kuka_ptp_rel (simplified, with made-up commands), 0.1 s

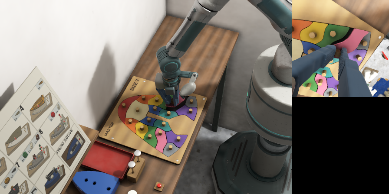R joints -33 35 115 -2 36 -66, 422 253 55, -7 -7 -99, -98 -18 8, 13. Torso joints 173. Camera 76 1197 1336, 28 -56 -78, -92 -39 -5

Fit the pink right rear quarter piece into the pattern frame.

PTP_REL {A1 -0.02, A2 0.34, A3 0.08, A4 -0.04, A5 -0.47, A6 -0.18}
GRIP(8.6)
